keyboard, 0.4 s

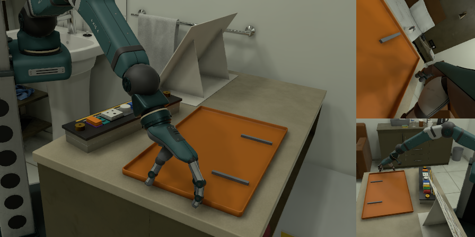R 17 452 606, -13 95 -27, 86 -3 -52, 96, tips 15 -12 123, 24 106 124, 6 106 126. Base. Camera 475, 3 43 90, 100 -6 0

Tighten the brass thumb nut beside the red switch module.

> f5 w1
